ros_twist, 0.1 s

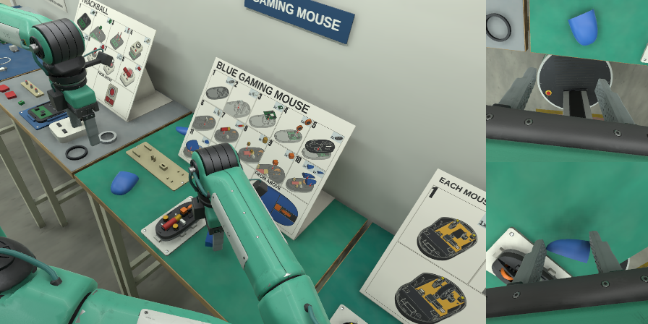R 450 -294 841, -1 -1 -100, -64 -76 1, 56. L 420 53 982, 0 0 -100, -20 -98 0, 77. Camera 75 -563 1478, 65 37 -67, 55 -83 7

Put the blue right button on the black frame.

right_twist: {linear: {x: 0.048, y: 0.046, z: 0.015}, angular: {x: 0.01, y: 0.01, z: -0.52}}
right_gripper: {position: 0.055}
left_twist: {linear: {x: 0.000, y: 0.000, z: 0.000}, angular: {x: 0.00, y: 0.00, z: 0.00}}
left_gripper: {position: 0.077}
